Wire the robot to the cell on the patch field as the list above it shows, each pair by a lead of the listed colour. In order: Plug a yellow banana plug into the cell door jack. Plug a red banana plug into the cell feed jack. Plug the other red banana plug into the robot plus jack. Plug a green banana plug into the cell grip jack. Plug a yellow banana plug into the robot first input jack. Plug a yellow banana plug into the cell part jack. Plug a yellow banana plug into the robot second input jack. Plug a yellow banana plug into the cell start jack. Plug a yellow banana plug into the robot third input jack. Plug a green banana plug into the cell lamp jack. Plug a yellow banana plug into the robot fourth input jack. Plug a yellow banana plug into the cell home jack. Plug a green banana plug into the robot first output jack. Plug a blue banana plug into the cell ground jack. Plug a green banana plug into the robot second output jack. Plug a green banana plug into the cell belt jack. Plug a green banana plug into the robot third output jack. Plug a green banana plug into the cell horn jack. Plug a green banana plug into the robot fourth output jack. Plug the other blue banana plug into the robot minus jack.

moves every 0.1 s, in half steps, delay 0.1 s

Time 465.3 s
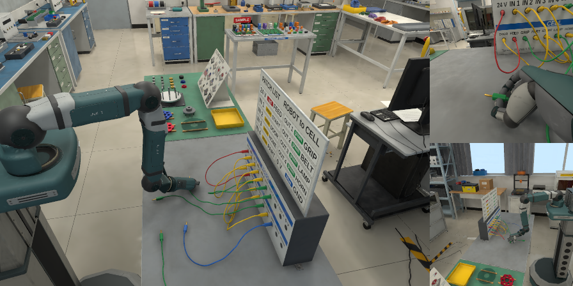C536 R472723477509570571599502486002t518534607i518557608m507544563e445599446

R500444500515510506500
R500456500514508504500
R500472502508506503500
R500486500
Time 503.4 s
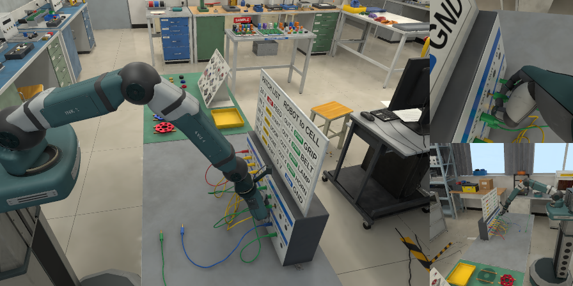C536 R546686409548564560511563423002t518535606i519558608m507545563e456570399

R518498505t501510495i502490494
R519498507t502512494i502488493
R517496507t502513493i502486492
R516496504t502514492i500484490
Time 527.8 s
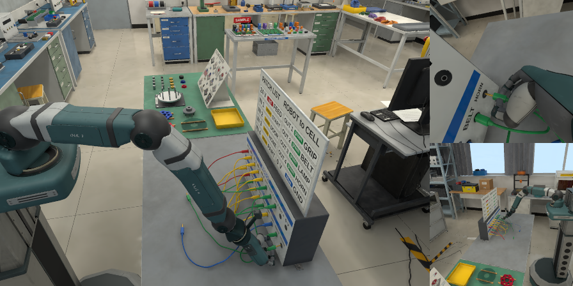C536 R550712385564555553523552418002t518534607i519557608m507545563e461595387

R504504501500500502500
R504498501501500510500
R504492501501498520500
R504488501502498529500
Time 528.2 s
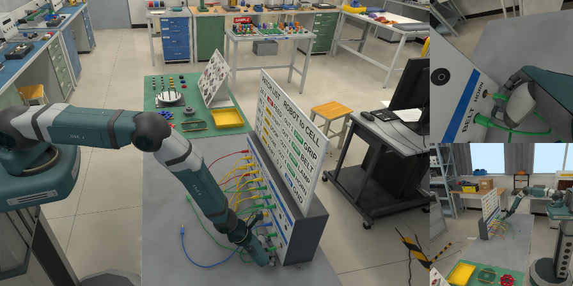C536 R550712386561558554521554418002t518534607i519557608m507545563e461595387

R504488501502498531500
R502490500502498527500
R502490498501500522500
hold
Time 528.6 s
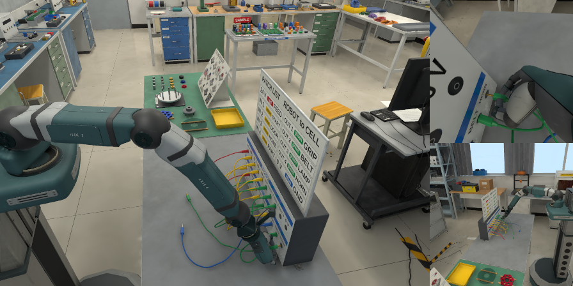C536 R550711386549568555511558419002t518534607i519557608m507545563e461594387

hold
R500498500500500500500
hold
Rt502516491i503484489
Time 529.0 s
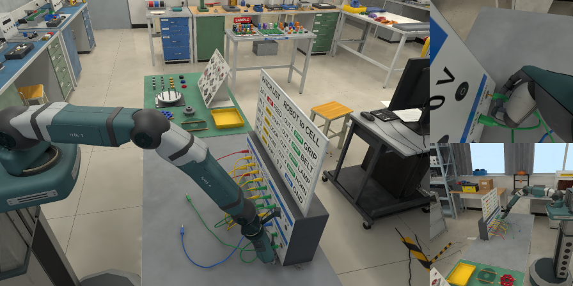C536 R550710386546569555509558419002t518534607i519557608m507545563e461594387

R506498503t502517491
R511498506502502500500i503484488
R515498508
R517498509502502500500
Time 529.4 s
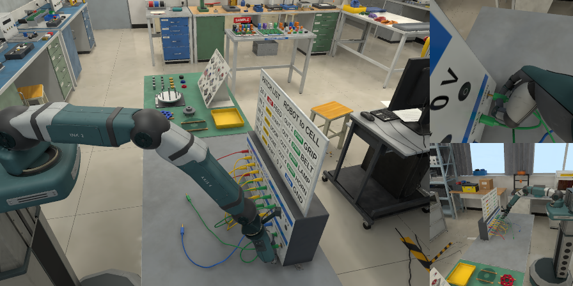C536 R551710386546569555507559420002t518534607i519557608m507545563e461595387

R517496507
R515496506
R518494505
R518494501
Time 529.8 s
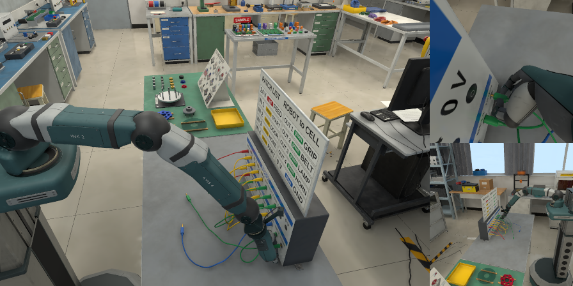C536 R553710387546569555506560420001t517535606i519557608m507545563e461597388

R518496501
R516498500
R514498502
R512498504
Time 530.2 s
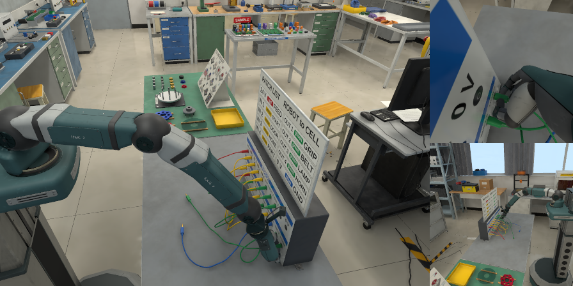C536 R554710387547569555507560420001t516535606i519557608m507545563e461598388

R512496504
hold
R506496501
R500498498
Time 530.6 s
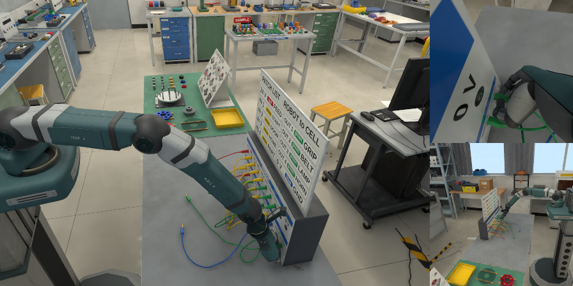C536 R554710387547569555507560420001t516535606i519558609m507545563e461598388

hold
Rt505516491
R500498500
hold
hold
